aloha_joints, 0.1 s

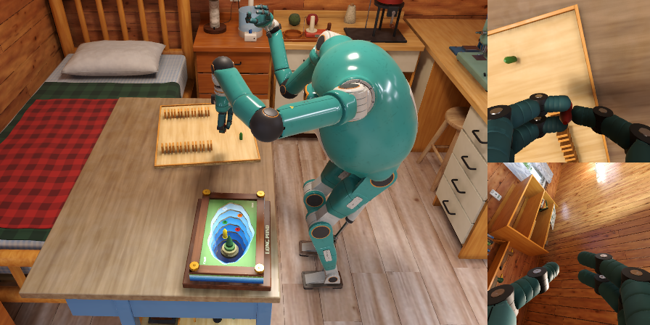R joints 45 24 67 114 -56 83 96, 381 -382 1189, 40 73 56, -88 12 47, 20, tips 0 -20 145, 12 18 147, -12 18 147. L joints 104 65 -63 108 -82 97 148, 475 163 960, 0 0 -100, 17 99 0, 0, tips 0 11 129, 12 -6 130, -12 -8 130. Torso joints 415. Base. Camera 375 1360 1765, 2 -78 -62, -100 -3 0
[1.813, 1.129, -1.100, 1.890, -1.433, 1.694, 2.585, 0.00, 0.000, 0.011, 0.129, 0.012, -0.006, 0.130, -0.012, -0.008, 0.130, 0.778, 0.413, 1.163, 1.996, -0.981, 1.456, 1.679, 0.16, 0.000, -0.020, 0.145, 0.012, 0.018, 0.147, -0.012, 0.018, 0.147, 0.415, 0.000, 0.000, 0.000]

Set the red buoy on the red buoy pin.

[1.764, 1.276, -1.069, 1.884, -1.406, 1.700, 2.491, 0.00, 0.000, 0.008, 0.128, 0.012, -0.003, 0.129, -0.012, -0.005, 0.129, 0.778, 0.413, 1.162, 1.997, -0.981, 1.455, 1.679, 0.16, 0.000, -0.020, 0.145, 0.012, 0.018, 0.147, -0.012, 0.018, 0.147, 0.415, 0.000, 0.000, 0.000]
